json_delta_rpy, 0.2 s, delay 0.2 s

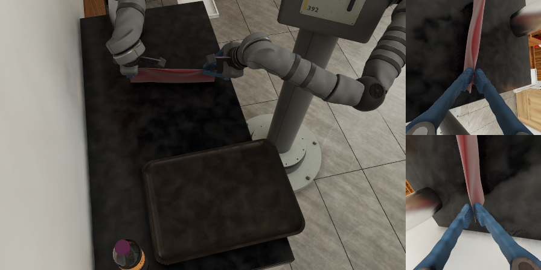R 449 -552 1008, -42 -29 -86, 82 29 -49, 2. L 366 -316 1006, -21 -63 -75, -83 -29 48, 2. Camera 1115 -63 1865, -50 -18 -85, -34 94 0

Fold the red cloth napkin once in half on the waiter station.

{"right": {"position": {"x": 19.6, "y": 6.6, "z": -19.3}, "rotation": {"roll": -0.9, "pitch": 2.0, "yaw": 0.1}, "grip": 0.04}, "left": {"position": {"x": 19.5, "y": 6.9, "z": -18.8}, "rotation": {"roll": -0.7, "pitch": 2.1, "yaw": 0.1}, "grip": 0.04}}
